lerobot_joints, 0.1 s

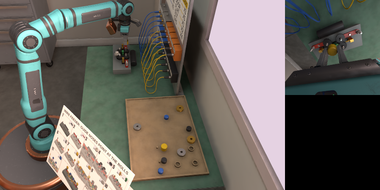R joints -12 5 91 0 84 -139, 696 131 150, 0 0 -100, -49 -87 0, 29. Base. Camera 192 -1101 1018, 32 63 -71, 90 -44 2
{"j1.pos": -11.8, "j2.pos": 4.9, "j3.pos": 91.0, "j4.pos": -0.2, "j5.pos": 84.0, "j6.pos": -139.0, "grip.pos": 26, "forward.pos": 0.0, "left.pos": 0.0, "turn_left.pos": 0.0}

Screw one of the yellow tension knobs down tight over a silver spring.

{"j1.pos": -16.3, "j2.pos": 8.5, "j3.pos": 86.0, "j4.pos": -0.3, "j5.pos": 85.5, "j6.pos": -144.5, "grip.pos": 0, "forward.pos": 0.0, "left.pos": 0.1, "turn_left.pos": 0.0}
